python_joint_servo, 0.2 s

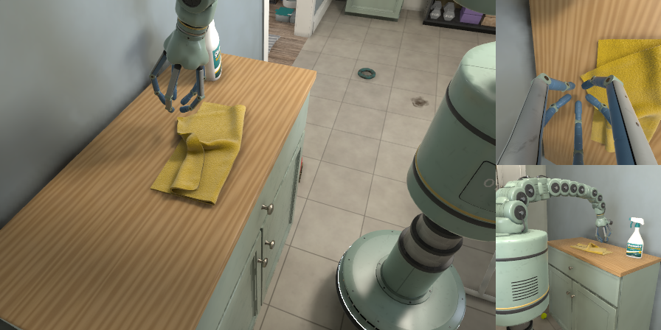R joints 64 26 11 4 -2 22 -129, 153 -726 984, 6 -34 -94, 75 64 -19, 30, tips 0 -21 191, 20 -7 192, 13 17 191, -13 17 191, -20 -7 191. Torso joints 233. Camera 703 -298 1484, -62 -27 -74, -38 93 -3
arm.servo_j([1.114, 0.460, 0.199, 0.068, -0.038, 0.376, -2.245])
arm.gripper.move(0.030)
arm.move_thumb(0.000, -0.021, 0.191)
arm.move_index(0.020, -0.007, 0.192)
arm.move_middle(0.013, 0.017, 0.191)
arm.move_ring(-0.013, 0.017, 0.191)
arm.move_little(-0.020, -0.007, 0.191)
torso.move(0.233)

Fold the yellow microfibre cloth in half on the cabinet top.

arm.servo_j([1.117, 0.461, 0.200, 0.064, -0.038, 0.389, -2.242])
arm.move_thumb(0.000, -0.022, 0.191)
arm.move_index(0.020, -0.006, 0.192)
arm.move_middle(0.012, 0.018, 0.191)
